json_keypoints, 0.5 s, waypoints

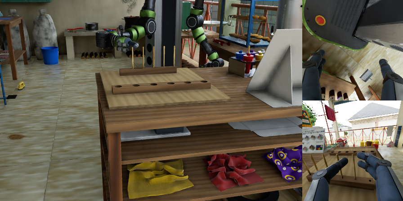R 427 -626 938, 98 -22 -4, -22 -98 0, 21, tips 0 -20 145, 12 19 147, -12 19 147. L 37 205 525, -38 -14 -91, -86 -31 41, 126, tips 0 75 145, 12 -74 147, -12 -74 146. Base. Camera 1647 -1392 1179, -76 55 -33, 59 81 1
{"right": {"points": [310.2, -600.7, 942.1, 431.8, -606.3, 937.7, 422.9, -646.7, 937.5], "thumb": [0.0, -19.7, 145.5], "index": [11.5, 18.7, 147.1], "middle": [-11.5, 18.9, 146.6]}, "left": {"points": [82.6, 221.9, 634.7, -25.8, 182.2, 554.7, 99.5, 228.2, 495.4], "thumb": [0.0, 75.1, 145.5], "index": [11.5, -74.1, 146.7], "middle": [-11.5, -74.0, 146.5]}, "base": [0.0, 0.0, 0.000]}

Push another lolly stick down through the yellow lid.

{"right": {"points": [325.7, -603.3, 935.0, 447.1, -609.6, 930.5, 438.5, -648.8, 930.4], "thumb": [0.0, -18.7, 145.0], "index": [11.5, 16.8, 146.6], "middle": [-11.5, 18.0, 146.1]}, "left": {"points": [82.6, 222.2, 634.6, -25.8, 182.3, 554.6, 99.5, 228.3, 495.3], "thumb": [0.0, 75.2, 145.4], "middle": [-11.5, -74.1, 146.4]}, "base": [0.1, -0.2, 0.000]}
